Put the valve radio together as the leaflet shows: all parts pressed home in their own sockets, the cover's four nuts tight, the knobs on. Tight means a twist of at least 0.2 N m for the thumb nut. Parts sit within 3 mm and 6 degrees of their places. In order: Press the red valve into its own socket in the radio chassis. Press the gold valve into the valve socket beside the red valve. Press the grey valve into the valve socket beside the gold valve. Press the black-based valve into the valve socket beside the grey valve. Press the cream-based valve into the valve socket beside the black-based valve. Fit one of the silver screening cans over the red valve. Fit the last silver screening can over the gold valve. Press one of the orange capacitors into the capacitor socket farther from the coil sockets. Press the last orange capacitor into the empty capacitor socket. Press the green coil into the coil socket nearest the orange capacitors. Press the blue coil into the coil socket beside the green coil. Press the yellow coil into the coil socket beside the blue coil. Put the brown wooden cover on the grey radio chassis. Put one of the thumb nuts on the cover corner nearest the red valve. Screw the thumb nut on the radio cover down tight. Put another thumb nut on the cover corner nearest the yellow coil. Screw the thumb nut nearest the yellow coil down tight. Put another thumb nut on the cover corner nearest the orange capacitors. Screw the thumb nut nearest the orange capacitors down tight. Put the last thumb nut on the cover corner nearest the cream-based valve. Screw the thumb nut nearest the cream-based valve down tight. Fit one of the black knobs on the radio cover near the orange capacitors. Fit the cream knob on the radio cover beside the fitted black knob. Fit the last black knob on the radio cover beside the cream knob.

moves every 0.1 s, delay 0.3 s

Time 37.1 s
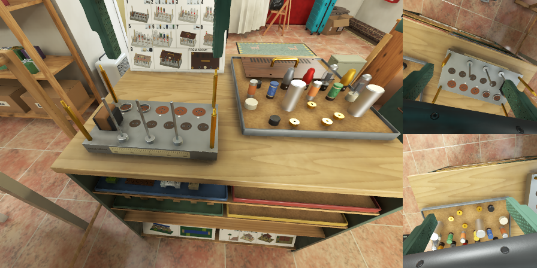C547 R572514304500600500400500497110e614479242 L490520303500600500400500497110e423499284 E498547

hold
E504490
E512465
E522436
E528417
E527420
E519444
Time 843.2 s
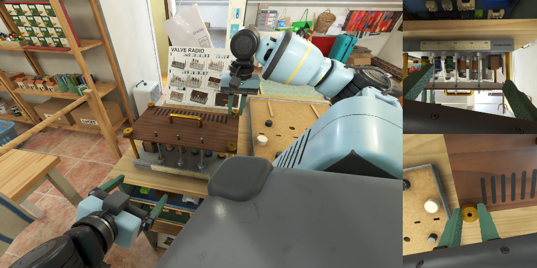C540 R529580373501600500401501513025e596547342 L465593309520545587408480532110e401561206 E445540

R500501500
R500502501
hold
R500501501
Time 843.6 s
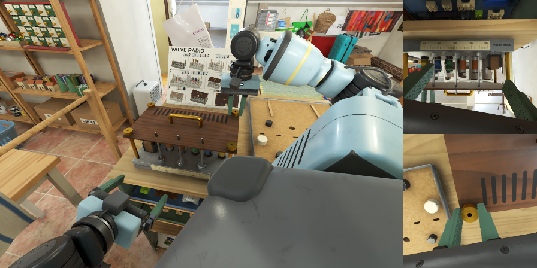C540 R529581373500600500401500513025e596547342 L465593309520545587408480532110e401561206 E445540

R500501501
R500502501
hold
hold
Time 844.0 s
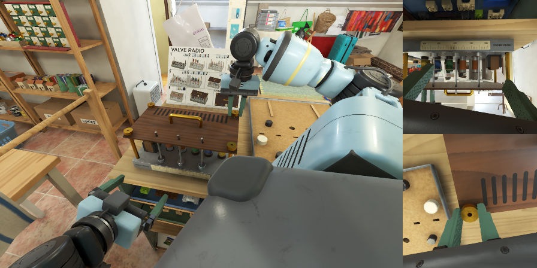C540 R529581373501600500401501513025e597547342 L465593309520545587408480532110e401561206 E445540

R500501501500500500514
R500501501500500500508
hold
hold
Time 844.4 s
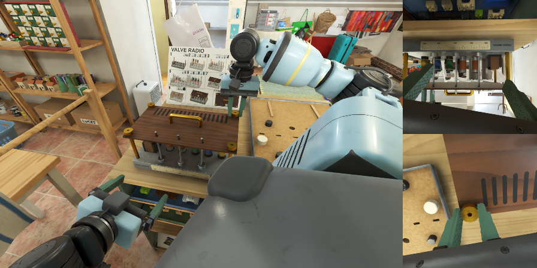C540 R529582373501600500401501513025e597547342 L465593309520545587408480532110e401561206 E445540

hold
hold
R499499500
hold
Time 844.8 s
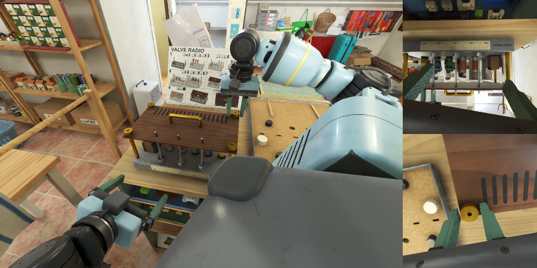C540 R529582373501600500401501513033e597547342 L465593309520545587408480532110e401561205 E445540

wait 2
R500500499
hold
R500500499
hold
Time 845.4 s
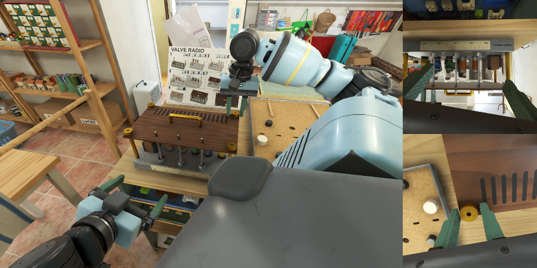C540 R529582373501600500401501513033e596547342 L465593309520545587408480532110e401561206 E445540

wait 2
R501500500500500500497
hold
R500500500500500500497
hold
R500500500500500500497
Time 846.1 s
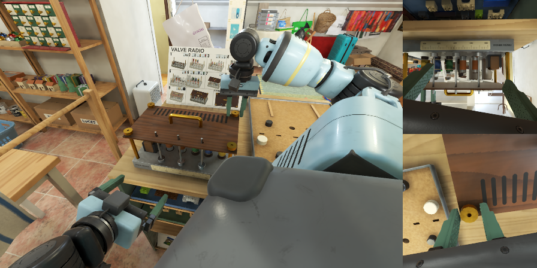C540 R529582373501600500401501513030e597547342 L465593309520545587408480532110e401561206 E445540

R500500500
R500500500500500500497
hold
R500500500500500500497
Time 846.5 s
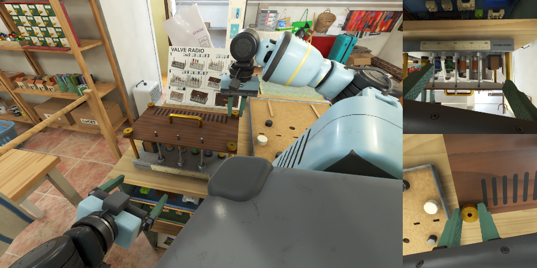C540 R529582373501600500401501513026e597547342 L465593309520545587408480532110e401561206 E445540

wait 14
R500500500500503500500
R500500500500509500500
R500500500500514500500
R500500500500516500500
R500500500500516500500
R499500500500515500500
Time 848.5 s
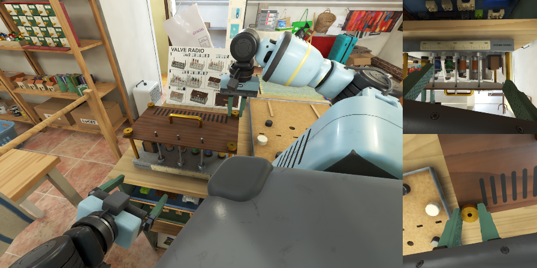C540 R529582373501600500402501522025e597547342 L465593309520545587408480532110e401561206 E445540

R499500500500515500500
R500500500500516500500
R500500500500516500500
R500500500501515500500
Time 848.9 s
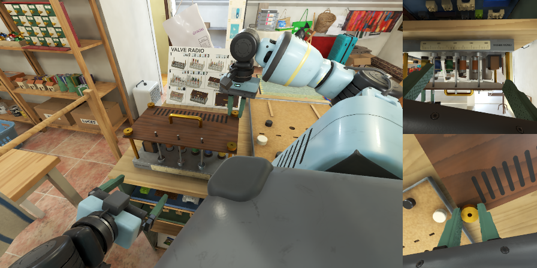C540 R529582373501600500410501544025e596547342 L465593309520545587408480532110e401561206 E445540

R499500500501515500500
R499500500500516500500
R500500500500516501500
R500500500500515501500
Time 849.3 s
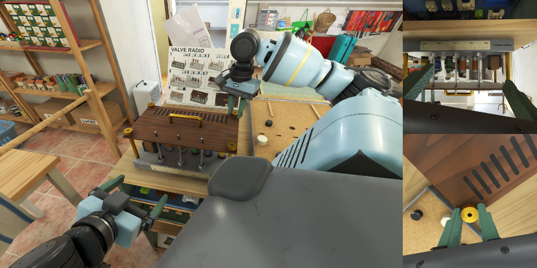C540 R529582373501600500423500563025e597548341 L465593309520545587408480532110e401561206 E445540

R500500500500515500500
R500500500500515500500
R500500500500516500500
R500500500500516500500
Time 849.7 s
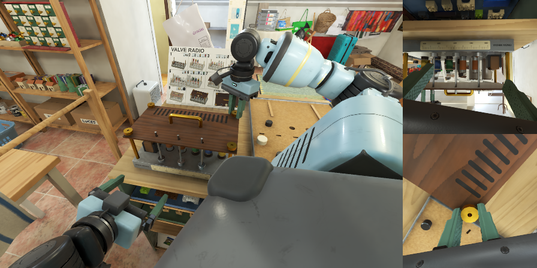C540 R529582373500600500440500580025e597548341 L465593309520545587408480532110e401561206 E445540

R500500500500512500500
hold
hold
hold
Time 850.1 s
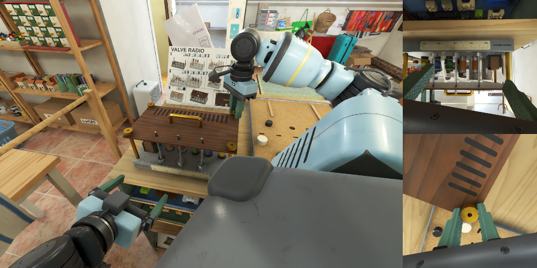C540 R529582373500600500459500591025e597548341 L465593309520545587408480532110e401561206 E445540

R500500500500500500514
hold
hold
hold
hold
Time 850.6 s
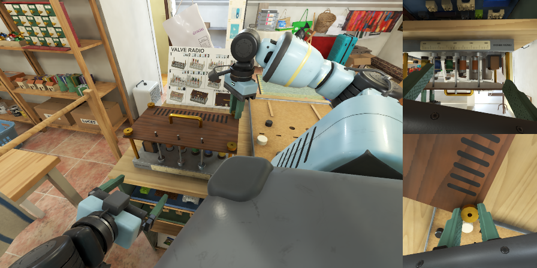C540 R529582373500600500462500592031e597548341 L465593309520545587408480532110e401561206 E445540

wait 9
R500500500500493500500
R500500500500481500500
R500500500500472500500
R500500500500469500500
R500500500500469500500
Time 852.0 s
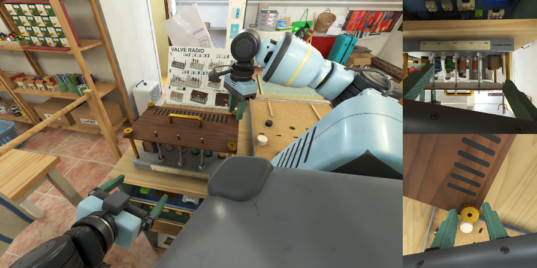C540 R529582373500600500458500591039e597548341 L465593309520545587408480532110e401561206 E445540

R500500500500469500500
R500500500500469500500
R500500500500469500500
R500500500500469500500
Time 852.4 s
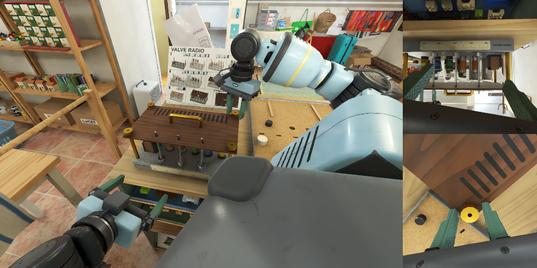C540 R529582373500600500424500565039e597548341 L465593309520545587408480532110e401561206 E445540

R500500500500469500500
R500500500500469500500
R500500500500468500500
R500500500500468500500
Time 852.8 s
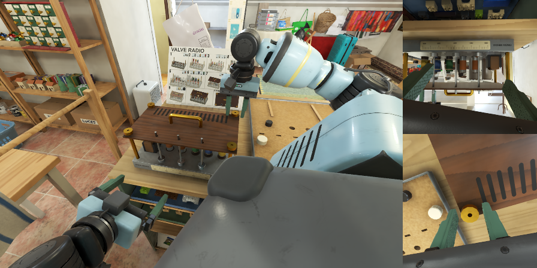C540 R529582373500600500403500523039e597548341 L465593309520545587408480532110e401561206 E445540

R499500500500469500500
R499500500500469500500
R500500499500469500500
R501500499500469500500
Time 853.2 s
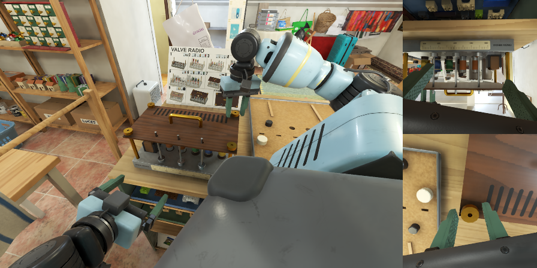C540 R529582373500600500403500477039e597549342 L465593309520545587408480532110e401561206 E445540

R500500500500469500500
R500500500500469500500
R500500500500469500500
R500500500500469500500
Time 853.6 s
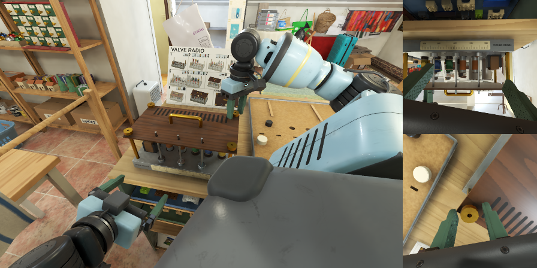C540 R529582372500600500423500436039e597549341 L465593309520545587408480532110e401561206 E445540

R500500500501469500500
R500500500501469500500
R500500500500469500500
R500500501500469500500
